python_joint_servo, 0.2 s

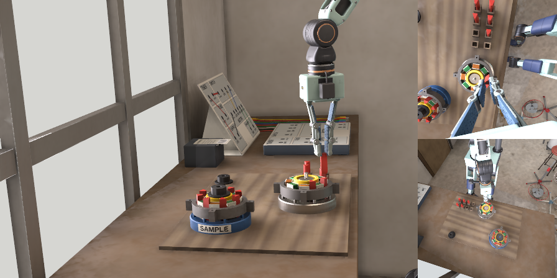R joints -18 18 8 123 -4 39 96, 383 162 155, 0 0 -100, -92 -38 0, 13. Torso joints 380. Base. Camera 272 1652 495, 26 -95 -20, -97 -25 -6
arm.servo_j([-0.307, 0.316, 0.140, 2.154, -0.070, 0.677, 1.673])
arm.gripper.move(0.013)
torso.move(0.380)
base.move(0.000, 0.000, 0.000)

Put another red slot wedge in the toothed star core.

arm.servo_j([-0.310, 0.333, 0.135, 2.159, -0.074, 0.656, 1.679])
arm.gripper.move(0.000)
